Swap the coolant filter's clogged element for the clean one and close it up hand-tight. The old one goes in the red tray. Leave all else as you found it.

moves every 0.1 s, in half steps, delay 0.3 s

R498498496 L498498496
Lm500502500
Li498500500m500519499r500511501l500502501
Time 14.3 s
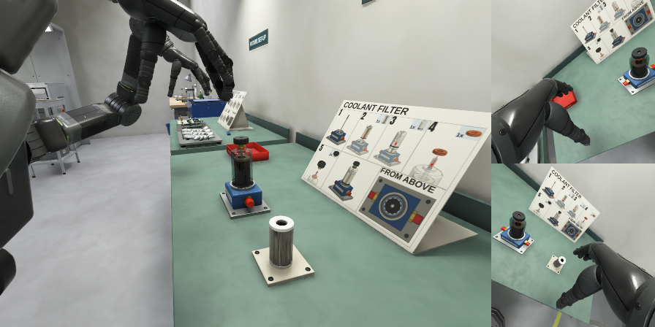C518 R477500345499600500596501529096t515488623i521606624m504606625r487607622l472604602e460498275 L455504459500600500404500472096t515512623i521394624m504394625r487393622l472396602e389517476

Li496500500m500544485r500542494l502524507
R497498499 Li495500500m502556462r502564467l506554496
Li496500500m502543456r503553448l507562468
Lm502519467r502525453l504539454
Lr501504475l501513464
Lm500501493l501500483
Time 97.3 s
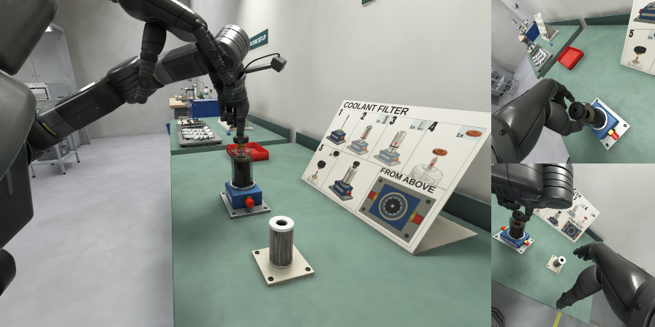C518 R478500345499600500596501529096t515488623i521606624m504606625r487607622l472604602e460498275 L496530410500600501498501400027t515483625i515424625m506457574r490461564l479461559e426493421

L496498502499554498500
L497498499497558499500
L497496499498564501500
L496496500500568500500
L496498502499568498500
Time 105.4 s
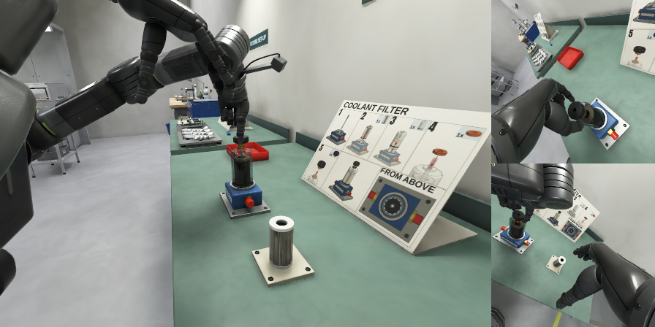C518 R478500345499600500596501529096t515488623i521606624m504606625r487607622l472604602e460498275 L496530410500600501498501400029t514483625i514423626m506456565r490458557l478459552e427494420

Lr500500502
Lr500500502
L496498502500502500500r500500502l501500501
L496498502500516500500
L496498502500536500500r500501501l500500501
L496498502500548500500r500501501l500501501
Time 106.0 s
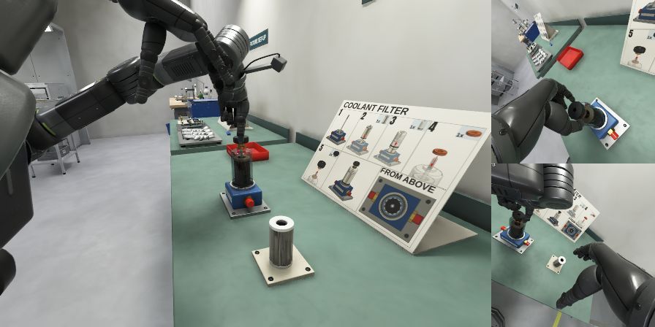C518 R478500345499600500596501529096t515488623i521606624m504606625r487607622l472604602e460498275 L496530410500600501498501400027t515482625i515424626m506457574r490459564l478460558e426494420

L496498502499554498500
L496498502499560498500
L496496502500564500500
L496498500500566500500
L497498499498566501500
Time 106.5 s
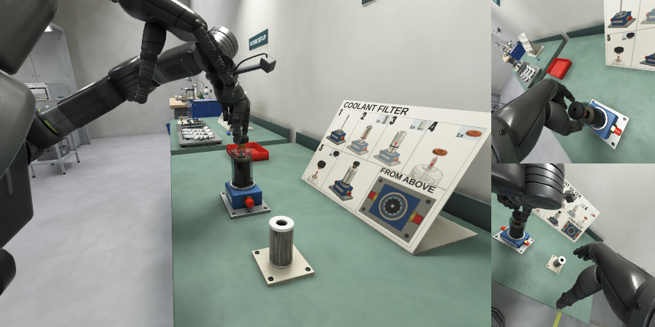C518 R477500345499600500596501529096t515488623i521606624m504606625r487607622l472604602e460498275 L496530410500600501469501405027t515482625i515424626m506457574r490460566l478461559e423492429

L498498501498566501500
L498498501499566498500
L496498502499566498500
L496498502499566498500
L498498501498566501500
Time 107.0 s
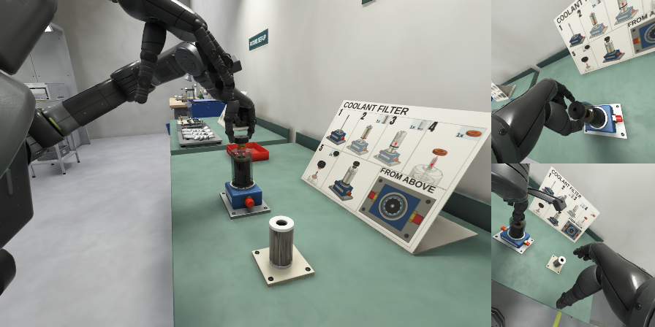C518 R477500345499600500596501529096t515488623i521606624m504606625r487607622l472604602e460498275 L496530410500600500422500437027t515482625i515424626m506457574r490460566l478461559e416495444

L497498499498566501500
L498498501500566500500
L498498501499568498500
L497498499499568498500
L497498499500566500500
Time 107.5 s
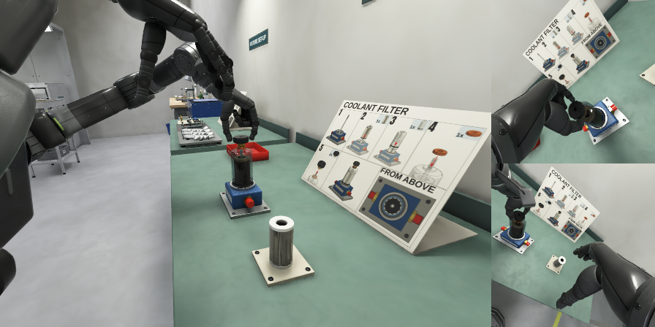C518 R477500345499600500596501529096t515488623i521606624m504606625r487607622l472604602e460498275 L497530410500600500401500489027t515482625i515424626m506457574r490460566l478461559e411502455

L499498498500562500500
L499498498500542500500
hold
hold
hold
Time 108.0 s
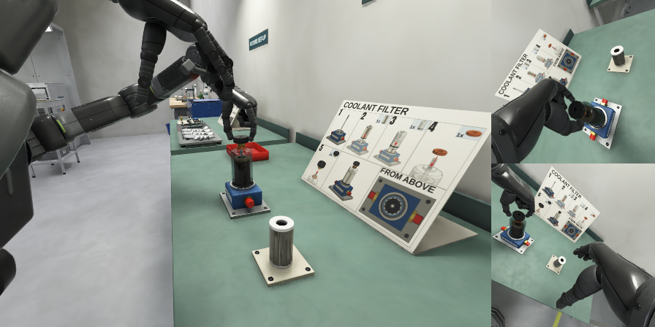C518 R477500345499600500596501529096t515488623i521606624m504606625r487607622l472604602e460498275 L497530410500600500411500545027t515482625i515424626m506457574r490460566l478461559e412509458

hold
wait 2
Lt500494500i500506500
hold
Li500506500
Lt500497499i500504499
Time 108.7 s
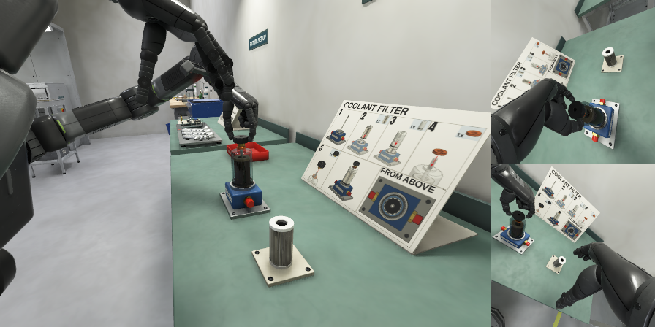C518 R477500345499600500596501529096t515488623i521606624m504606625r487607622l472604602e460498275 L497530410500600499414500552027t515482625i515424626m506457574r490460566l478461559e412510458

Lt501492498i501508498m500500498r500500498l501500499
Lt501488497i501512497m500500497r500500497l501500497
Lm500500497
Lt501488498i501512498m500500497r500500497
Lm500500497r500500497l501499497
Lm500500497
Lm500500497r500500497
Lm500500497r500500497l500500498
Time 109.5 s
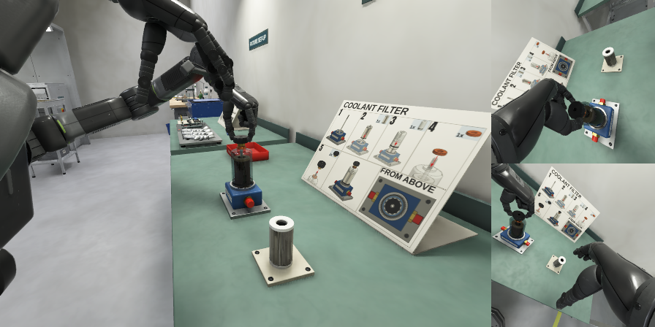C518 R477500345499600500596501529096t515488623i521606624m504606625r487607622l472604602e460498275 L497530410500600500414500552022t515479624i515428625m507456570r490460562l479461556e412510458

hold
Lm500500497r500499498l500500498
hold
hold
L497496499500484500500m500499498r499499499l500499499
L497496499500454500500
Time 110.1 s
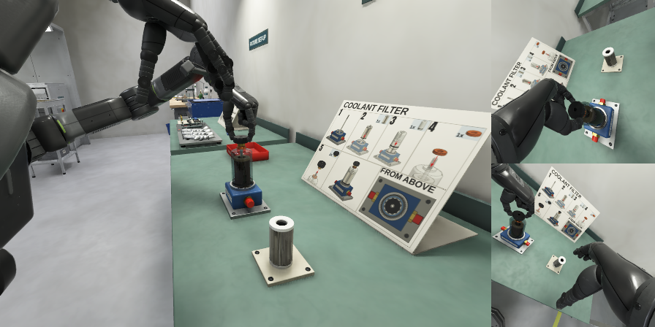C518 R477500345499600500596501529096t515488623i521606624m504606625r487607622l472604602e460498275 L497530410500600499414500552022t515479624i515428626m507456565r490460558l479460552e412510458

L497496499500430500500
L497496499500420500500r500499499l500499500
L497498499500418500500
L499496498502420499500
L499496498502420499500
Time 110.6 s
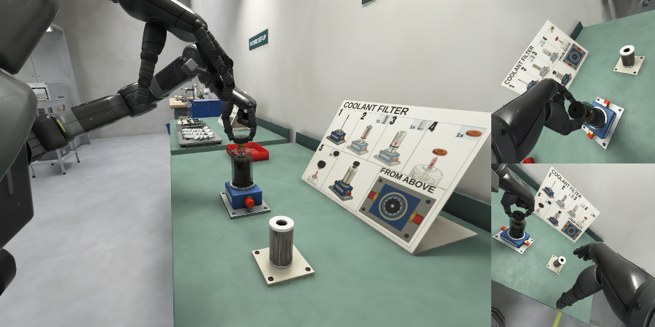C518 R477500345499600500596501529096t515488623i521606624m504606625r487607622l472604602e460498275 L497530410500600499402500521022t515479624i515428626m507455563r490458557l478459551e411508458

L499496498500418500500
L499496498500418500500
L499496498500420500500
L499496498500418500500
L497496499500418500500
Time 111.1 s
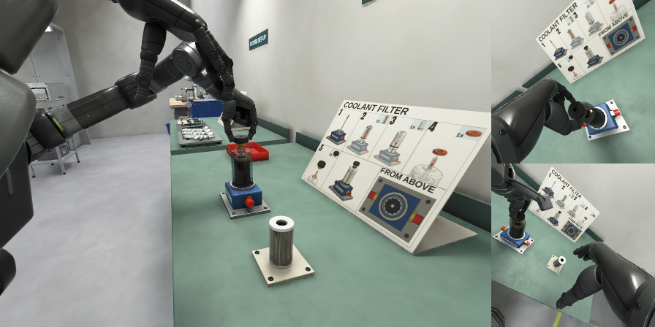C518 R477500345499600500596501529096t515488623i521606624m504606625r487607622l472604602e460498275 L497530410501600500412500453022t514479624i515428626m507455563r490458556l478458551e415500451

L497498499501426502500
L497498499501440502500
L497498499501450502500
L497498499500456500500t504487498r500499499
L497498499500456500500
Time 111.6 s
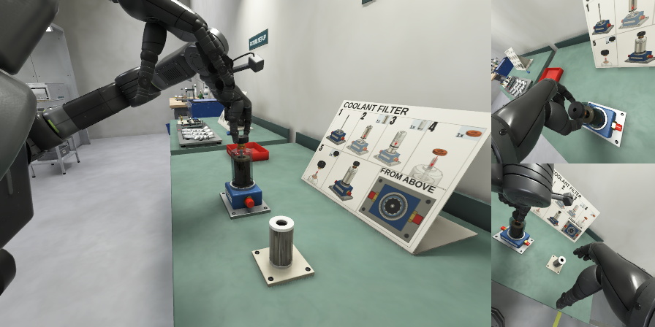C518 R478500345499600500596501529096t515488623i521606624m504606625r487607622l472604602e460498275 L496530410500600501460501408022t514479624i515428626m507455563r490458556l478458551e423498435

L497498499500460500500
L497496499500474500500
hold
hold
L496498502
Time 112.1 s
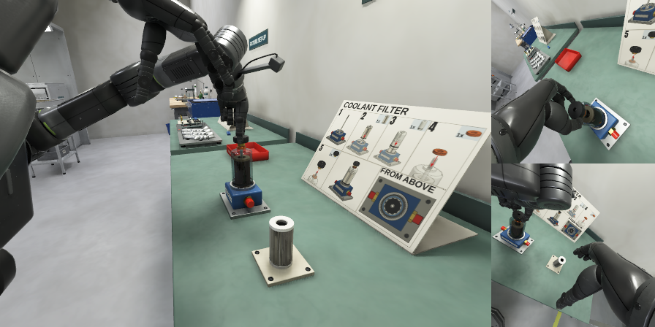C518 R477500345499600500596501529096t515488623i521606624m504606625r487607622l472604602e460498275 L496530410500600501496501400022t515478625i515428626m507455563r490457556l478458551e427496423

hold
L498496501
Le498492492
L498494501
hold
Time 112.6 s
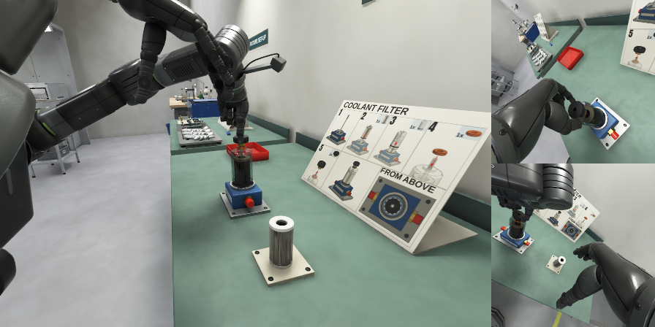C518 R478500345499600500596501529096t515488623i521606624m504606625r487607622l472604602e460498275 L496530410500600501498501400022t515478625i515428626m507455563r490457556l478458551e427495421

L498498501
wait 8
Lt501488497
hold
hold
hold
L496498500
hold
hold
hold
Lt501494499i501507499
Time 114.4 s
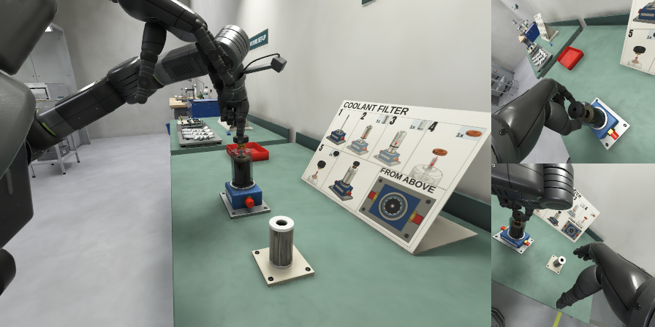C518 R478500345499600500596501529096t515488623i521606624m504606625r487607622l472604602e460498275 L496530410500600501498501400022t515478624i515428626m507455563r490457556l478458551e426494421

Lt500499500i500501500
Lt500501500i500499500
Lt500502500i500498500
Lt500502500i500498500
Lt500503500i500498500
Lt500502500i500498500
Lm500501503r500501502l500501501
Lm500501506r500503503l500501504
Li500500499m500500507r500501505l500501503
Lm500500506r500501503l501501505
Li500501500m500500506r500499505l500500503
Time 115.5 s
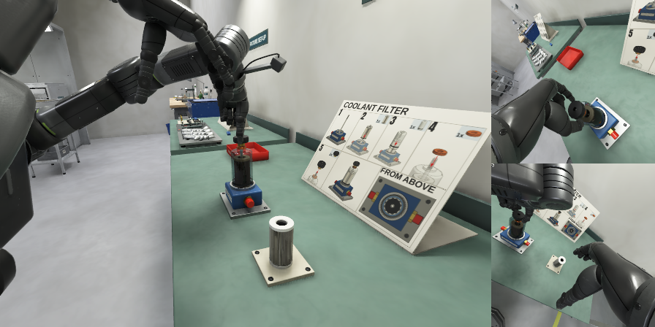C518 R478500345499600500596501529096t515488623i521606624m504606625r487607622l472604602e460498275 L496530410500600501498501400028t515482624i515423626m507456564r490458557l478459552e426494421

Lr500501505l500500503
Lr500501505l500500502
L496498502500502500500
L496498502500518500500
L499498503500538500500l501500501
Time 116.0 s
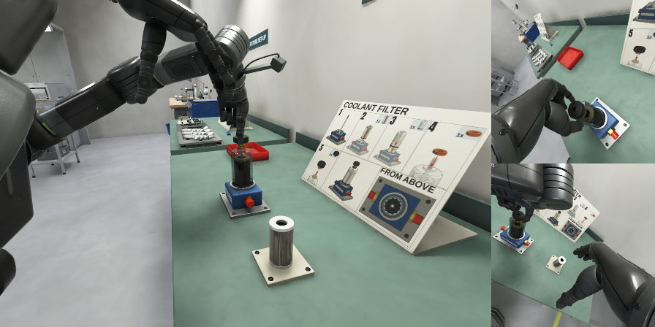C518 R478500345499600500596501529096t515488623i521606624m504606625r487607622l472604602e460498275 L496530410500600501498501400027t515482624i515424626m507457573r490459564l478460557e426494421

L497496504499550498500
L497498504499554498500l500501501
L496498502500558500500l500501501
L498498501500564500500
L498498501500566500500
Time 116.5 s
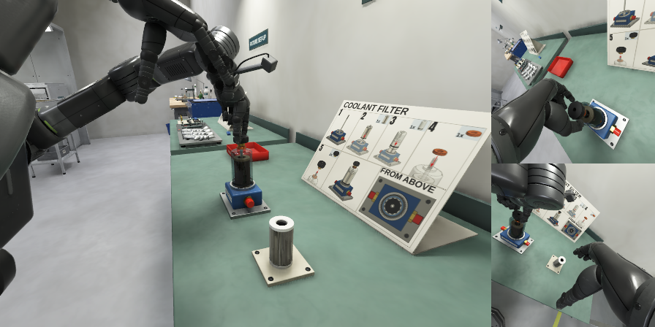C518 R478500345499600500596501529096t515488623i521606624m504606625r487607622l472604602e460498275 L496530410500600501472501404027t515482624i515424626m507456574r490460566l479460559e424493427

L496498502499568498500
L496498500497566499500
L496496502497560499500
L498498501500538500500
hold
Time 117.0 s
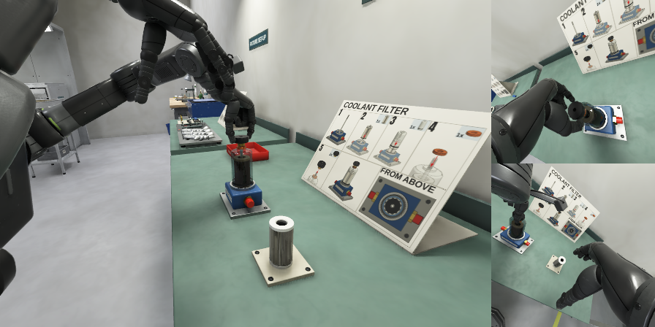C518 R478500345499600500596501529096t515488623i521606624m504606625r487607622l472604602e460498275 L496530410501600501425501434027t515482624i515424626m507456574r490460566l479461560e417494442

hold
hold
hold
hold
hold
